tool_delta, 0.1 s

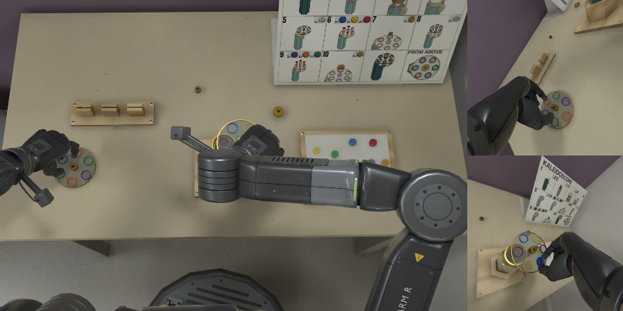R 39 902 287, 1 100 1, 63 -1 78, 4, tips 14 34 124, 16 61 125, 7 45 63, -10 43 56, -22 42 51. L -369 1039 316, -1 100 0, -56 0 -83, 17, tips 15 -24 124, 15 -70 125, 7 -43 74, -10 -41 66, -22 -39 59. Base. Camera 1091, 1 95 31, 100 -1 0

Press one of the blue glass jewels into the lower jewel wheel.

R500500501501500500496t502510497i501491497m500500500r500500500l500500500 L500500500500500500499t500500500i500500500m500500500r500500500l500500499 B500500500
